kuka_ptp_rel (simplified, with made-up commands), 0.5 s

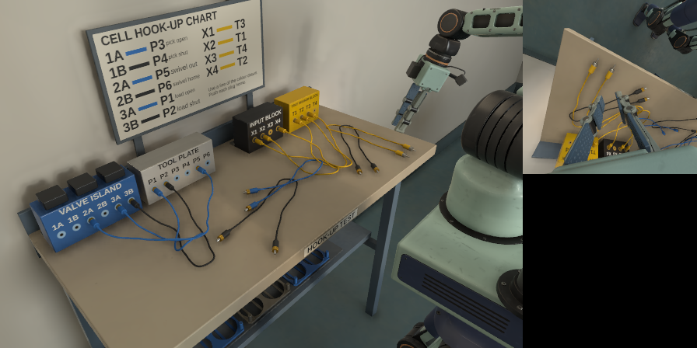R joints 104 73 80 98 -58 66 -57, 385 -368 104, 25 23 -94, -67 74 0, 28. Torso joints 420. Base. Camera -90 613 620, 61 -56 -55, -69 -72 -4

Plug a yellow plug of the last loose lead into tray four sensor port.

PTP_REL {A1 2.02, A2 -12.19, A3 -7.37, A4 12.95, A5 -5.40, A6 -20.13, A7 44.74}
SET_torso({t1 -0.9})
